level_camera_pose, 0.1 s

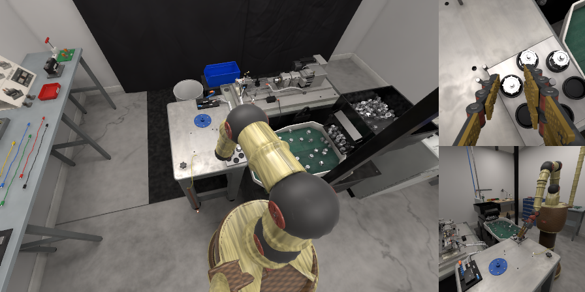R 49 981 579, 11 83 54, 98 0 -19, 35. Base. Camera 1037, 0 85 53, 100 0 0
R512745395511583554598500481035 B500500500

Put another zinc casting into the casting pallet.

R512743395
